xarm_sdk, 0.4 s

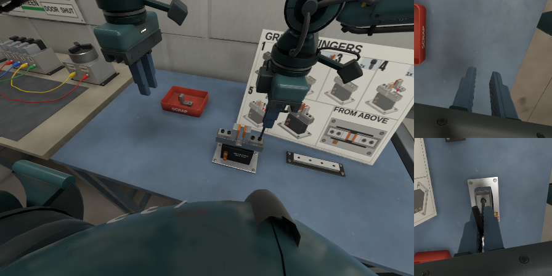R 398 -30 1025, 0 0 -100, -99 -12 0, 5. L 369 237 1081, 0 0 -100, -100 1 0, 20. Base. Head 17 50. Camera 103 23 1281, 62 19 -76, 29 -96 0
right.set_servo_cartesian([398.4, -30.3, 1024.6, 179.8, 0.0, -82.8])
right.set_gripper_position(35)
left.set_servo_cartesian([369.1, 236.9, 1080.9, -179.8, 0.1, -90.3])
left.set_gripper_position(152)
base.move(0.0, 0.0, 0.0)
head.move(17.0, 49.9)

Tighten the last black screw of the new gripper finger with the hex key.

right.set_servo_cartesian([399.6, -29.2, 1028.9, 179.9, 0.0, -49.3])
right.set_gripper_position(0)
left.set_servo_cartesian([369.0, 236.9, 1081.1, -179.8, 0.1, -90.3])
base.move(0.0, -0.1, 0.0)
